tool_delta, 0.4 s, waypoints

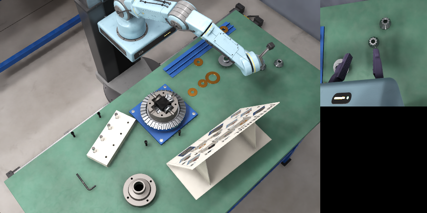R 398 1348 985, 46 69 55, 77 -1 -64, 54. Base. Camera 1453, -3 87 49, 100 4 0

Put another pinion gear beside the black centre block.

R502515555487513511499 B500500500
